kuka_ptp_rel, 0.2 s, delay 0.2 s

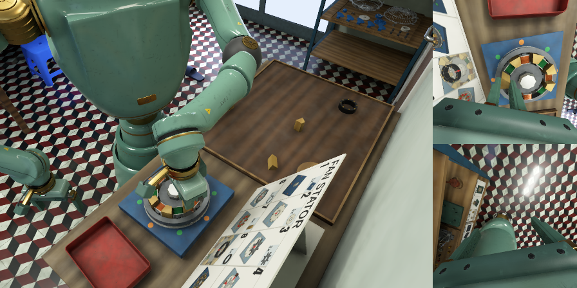R joints 70 71 -125 119 -155 54 -92, 250 -350 686, 0 0 -100, -49 -87 0, 108. L joints 85 -5 -76 57 110 -117 11, 543 -47 922, -1 0 -100, -100 -4 1, 18. Torso joints 305. Base. Camera 863 -155 1491, -57 33 -75, 48 88 1

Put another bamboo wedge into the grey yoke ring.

L: PTP_REL {A1 -0.29, A2 0.16, A3 -0.09, A4 0.26, A5 -0.30, A6 0.25, A7 -0.05}
L: GRIP(9.5)
